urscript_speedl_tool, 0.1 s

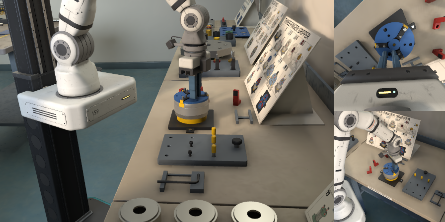R 68 366 992, -1 100 -1, 55 1 83, 14. Base. Camera 468, -2 39 92, 100 5 0

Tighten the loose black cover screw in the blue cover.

speedl(in_tool([0.000, 0.000, 0.000, 0.00, 0.00, 0.03]), a=5)
rq_move(255)
set_base([0.000, 0.000, 0.00])
